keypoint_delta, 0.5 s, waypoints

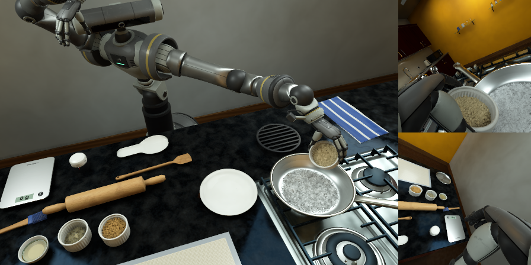R -432 349 931, 0 100 0, -49 0 -87, 81, tips 13 -10 103, 18 89 104, 3 89 105, -11 90 102, -24 88 86. L 364 659 633, 5 95 -31, -70 25 67, 81, tips 14 12 102, 17 -83 104, 3 -81 106, -10 -78 103, -23 -73 92. Camera 809, -4 65 76, 100 6 0

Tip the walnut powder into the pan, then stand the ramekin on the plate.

R500500500 L465507467584497545541498545t497478503i500525501m500524497r500503500l500500500
